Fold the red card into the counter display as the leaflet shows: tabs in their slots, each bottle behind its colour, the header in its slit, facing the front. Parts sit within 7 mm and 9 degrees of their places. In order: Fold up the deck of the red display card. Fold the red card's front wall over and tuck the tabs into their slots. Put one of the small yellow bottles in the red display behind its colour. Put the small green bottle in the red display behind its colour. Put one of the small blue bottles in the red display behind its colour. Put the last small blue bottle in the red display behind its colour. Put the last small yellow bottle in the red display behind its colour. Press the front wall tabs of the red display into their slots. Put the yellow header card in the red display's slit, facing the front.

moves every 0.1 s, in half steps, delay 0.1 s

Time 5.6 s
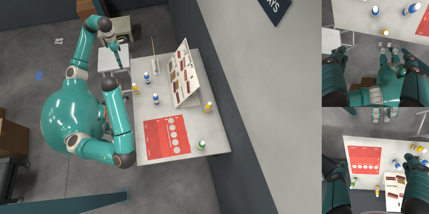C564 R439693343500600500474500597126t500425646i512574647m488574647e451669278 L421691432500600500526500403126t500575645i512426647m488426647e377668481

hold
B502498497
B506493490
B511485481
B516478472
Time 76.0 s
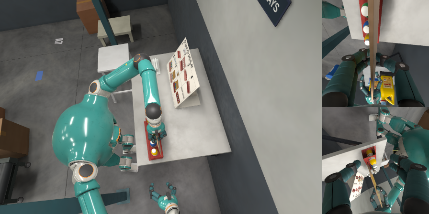C564 R481734251463572559407466484067t500457645i512541647m488541647e432702195 L479718310498597474599506515000t500507644i512493645m488493646e464665397

L502514504
L500510502
L497506506
L493502511
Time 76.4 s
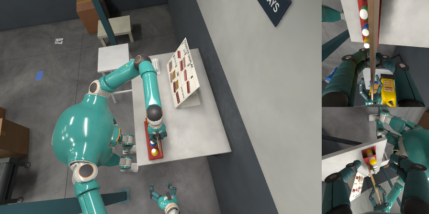C564 R481734251463572559407466484067t500457645i512541647m488541647e432702195 L479721310498597477599506513000t500507644i512493645m488493646e464666397

L494502513
L494502513
L494502513
L494502513
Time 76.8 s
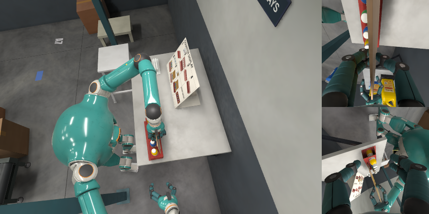C564 R481734251464572559407466484067t500457645i512541647m488541647e432702195 L478721313498597477599505513000t500507644i512493645m488493646e464666400

L494502513t500475484i500523487
L494502513
L494502513
L494502513
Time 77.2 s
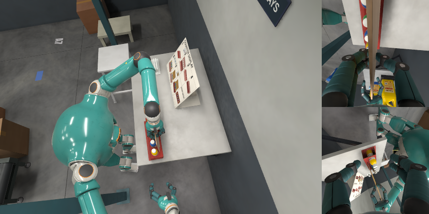C564 R481734251464572559407466484067t500457645i512541647m488541647e432702195 L477722316498597477599506513000t500507644i512493645m488493646e463666403

L495500509
hold
hold
hold
L502504498502500500500
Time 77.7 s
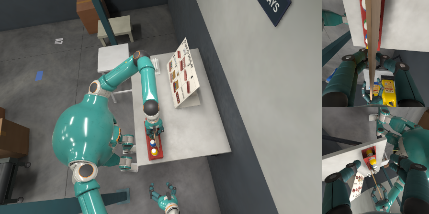C564 R481734251463572559407466484067t500457645i512541647m488541647e432702195 L476722317498597477599506513000t500507644i512493645m488493646e462666404

L503508496504500502500
L505510495
L505510495504500500500
L505510495504500500500
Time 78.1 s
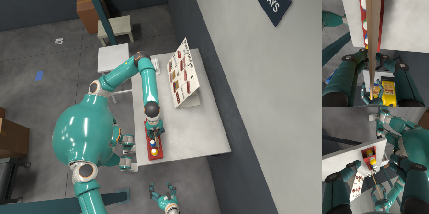C564 R481734251463572559407466484067t500457645i512541647m488541647e432702195 L477723316497598479599506514000t500507644i512493645m488493646e463666401

L504506498
L502504500
hold
hold
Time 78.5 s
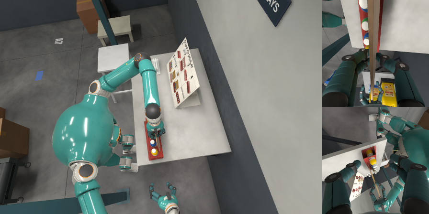C564 R481734251463572559407466484067t500457645i512541647m488541647e432702195 L477725316497598481599506514000t500507644i512493645m488493646e464667401

L500500498
L499506494504500500500
L497512492506500499500
L495516491506500497500
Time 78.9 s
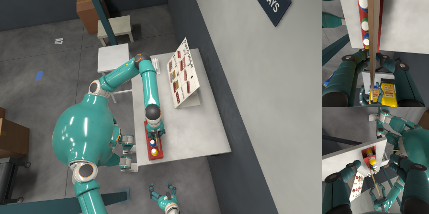C564 R481734251463572559407466484067t500457645i512541647m488541647e432702195 L477726315497598483599505514000t500507644i512493645m488493646e464667399

L495520491506500497500
L497538494
L500554498502500500500t500475485e509514491
L502548500
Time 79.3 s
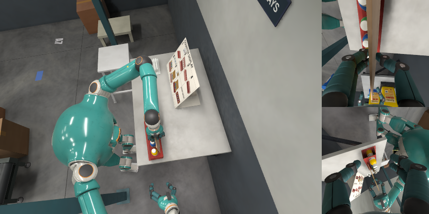C564 R481734251463572559407466484067t500457645i512541647m488541647e432702195 L476734314498599486599504514000t500507644i512493645m488493646e466668396

L502528500t500481489i500518490m500517491
L500514502t500493497i500506497m500506497
L500504502t500501500i500499500m500499500
L500498500t500502500i500498500m500498500
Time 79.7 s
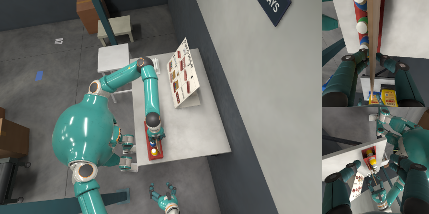C564 R481734251463572559407466484067t500457645i512541647m488541647e432702195 L477738314499599486599503514000t500508644i512492646m488492646e467670396

L500490500t500503500i500497500m500497500
L500460500t500504500i500496500m500496500
L500428500t500514500i500487500m500487500
L498406500t500513501i500488501
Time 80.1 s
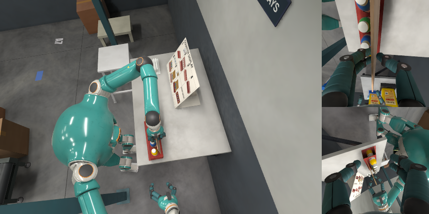C564 R482734251463572559407466484067t500457645i512541647m488541647e432702195 L477730314499599486599503514009t500514645i512487646m488487646e465667396

L495402507
L482422532
L465450561m500498500
L453468580i500499500
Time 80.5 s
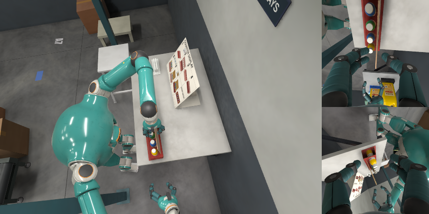C564 R481734251463572559407466484067t500457645i512541647m488541647e432702195 L473713321499599486599503514028t500523645i512478647m488478646e460660403

L452474582
L468486552
L490496517e488494514
hold
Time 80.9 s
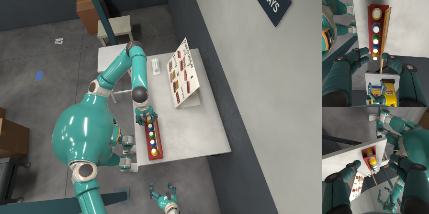C564 R481734252464572559407466484067t500457645i512541647m488541647e432702195 L466710332499599485599503514029t500524645i512477647m488477646e454659414

hold
R500498500
hold
hold
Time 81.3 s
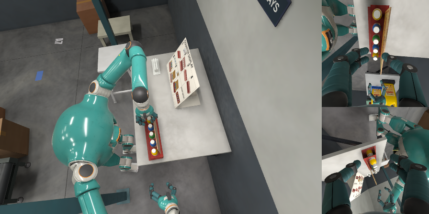C564 R481734251464572559407466484067t500457645i512541647m488541647e432702195 L466710332499599486599503514029t500524645i512477647m488477646e454659414

hold
hold
hold
hold
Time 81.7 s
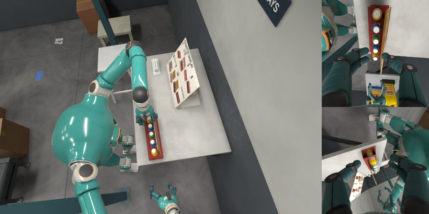C564 R481734251464572559407466484067t500457645i512541647m488541647e432702195 L466710332499599486599503514029t500524645i512477647m488477646e454659414

hold
hold
hold
hold
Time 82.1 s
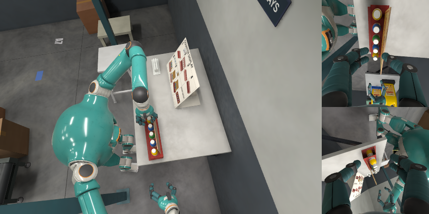C564 R481734251464572559407466484067t500457645i512541647m488541647e432702195 L466710332499599486599503514029t500524645i512477647m488477646e454659414

done
